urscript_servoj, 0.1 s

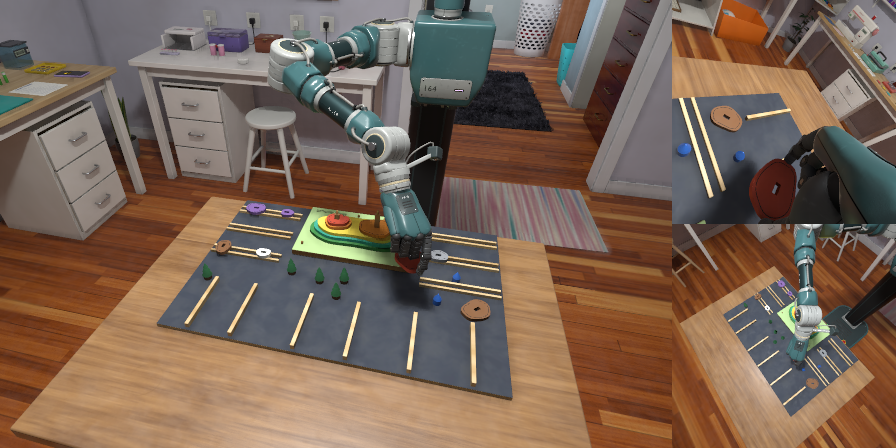R joints 94 33 -106 88 76 -43 29, 634 -22 113, 0 0 -100, 82 57 0, 43, tips 16 7 125, 14 87 125, 6 44 67, -10 41 60, -22 40 54. Torso joints 616. Camera 1282 -30 667, -78 -17 -60, -21 98 0
servoj([1.6414, 0.5695, -1.8424, 1.5368, 1.3269, -0.7529, 0.5131])
rq_move(140)
set_thumb([0.016, 0.007, 0.125])
set_index([0.014, 0.087, 0.125])
set_middle([0.006, 0.044, 0.067])
set_ring([-0.010, 0.041, 0.060])
set_little([-0.022, 0.040, 0.054])
set_torso([0.616])

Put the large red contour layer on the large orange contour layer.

servoj([1.6939, 0.5681, -1.8713, 1.6087, 1.2002, -0.8359, 0.8142])
rq_move(179)
set_thumb([0.016, 0.012, 0.125])
set_index([0.014, 0.082, 0.125])
set_ring([-0.010, 0.041, 0.061])
set_little([-0.021, 0.040, 0.055])
